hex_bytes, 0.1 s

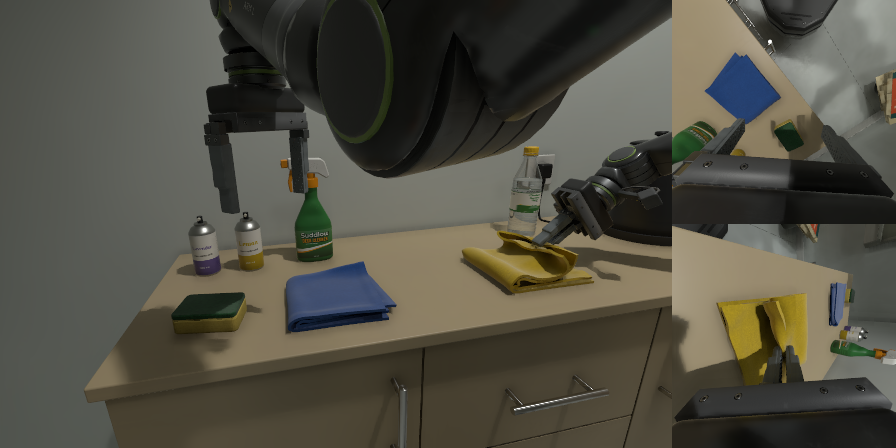R 384 232 592, -77 63 -13, -62 -78 -11, 5. L -87 77 405, 0 100 0, -56 0 -83, 110. Camera 286, -1 29 96, 100 4 0

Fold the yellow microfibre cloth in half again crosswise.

7FF7AC7D67B5808808F1E800801800800800800000
